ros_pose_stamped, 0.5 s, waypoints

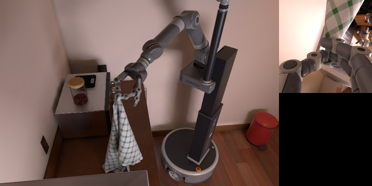R 78 864 1543, -1 90 -43, -95 -13 -27, 0, tips 0 -7 174, 30 -3 173, 0 14 179, -30 94 176. Camera -479 1373 2166, 50 -58 -64, -77 -64 -1
pose: {position: {x: 0.0779, y: 0.8642, z: 1.5432}, orientation: {x: -0.682, y: 0.499, z: 0.320, w: 0.429}}
gripper: {position: 0.0000}
thumb: {thumb_x: 0.0000, thumb_y: -0.0071, thumb_z: 0.1738}
index: {index_x: 0.0303, index_y: -0.0026, index_z: 0.1726}
middle: {middle_x: 0.0000, middle_y: 0.0144, middle_z: 0.1791}
ring: {ring_x: -0.0303, ring_y: 0.0944, ring_z: 0.1765}

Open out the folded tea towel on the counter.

pose: {position: {x: 0.1505, y: 0.7500, z: 1.4117}, orientation: {x: -0.761, y: 0.529, z: 0.184, w: 0.327}}
thumb: {thumb_x: 0.0000, thumb_y: 0.0068, thumb_z: 0.1667}
index: {index_x: 0.0303, index_y: -0.0025, index_z: 0.1724}
middle: {middle_x: 0.0000, middle_y: -0.0057, middle_z: 0.1711}
